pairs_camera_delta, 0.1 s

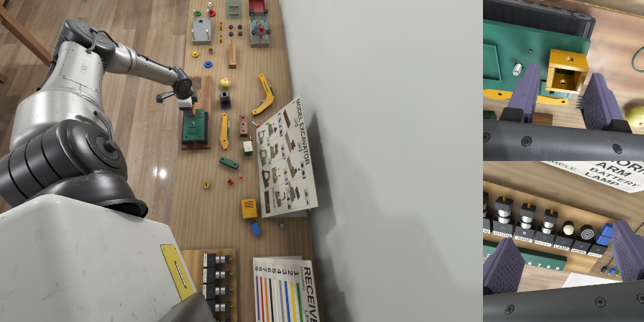R 30 555 564, -1 38 93, 50 80 -32, 94. L -230 -235 961, 0 36 93, -5 -93 36, 48. Base. Head 61 69. Camera 937, 0 -36 -93

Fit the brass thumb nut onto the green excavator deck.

R: position x=+0 y=+0 z=+0 rotation rx=+0.1 ry=+0.0 rz=+0.0 | L: position x=+5 y=+11 z=-35 rotation rx=+0.0 ry=-0.5 rz=-1.4 | base forward=+0 left=+0 turn_left=+0.0 | head pan=-0.1 tilt=+0.0
